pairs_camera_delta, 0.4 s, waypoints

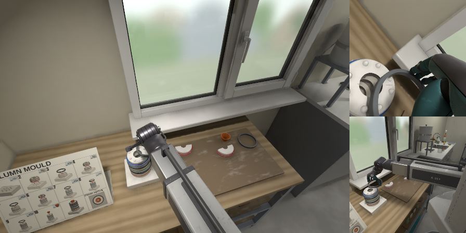R -137 142 835, 10 70 71, -43 -61 67, 93, tips 16 -19 117, 21 109 117, 4 110 121, -13 107 119, -29 99 100. Base. Camera 883, 0 -74 -68

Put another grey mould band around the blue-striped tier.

position x=-55 y=+21 z=-4 rotation rx=+0.1 ry=-4.4 rz=-3.5 thumb thumb_x=-2 thumb_y=+2 thumb_z=+0 index index_x=-1 index_y=-5 index_z=+1 middle middle_x=+0 middle_y=-4 middle_z=+1 ring ring_x=+1 ring_y=-3 ring_z=+1 little little_x=+0 little_y=+0 little_z=+0 | base forward=+0 left=+0 turn_left=+0.0
